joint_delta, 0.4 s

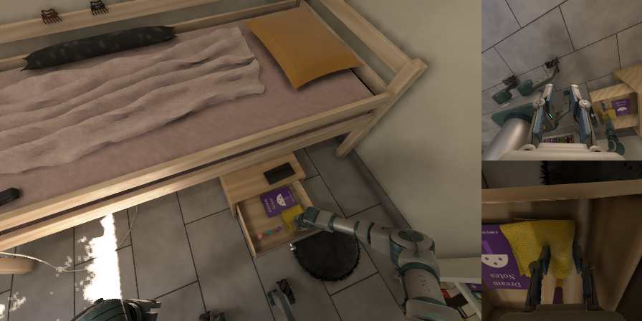R joints 67 50 -84 76 -125 45 -51, 478 -359 186, 6 0 -100, -100 -1 -6, 40. L joints 100 67 -79 145 82 -92 141, 368 235 560, -9 0 -100, 90 -42 -8, 30. Torso joints 17. Base. Head -20 62. Camera 389 -22 1244, 44 -16 -89, -34 -94 0

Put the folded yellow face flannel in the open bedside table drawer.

R523566514621493562536499 B500500500
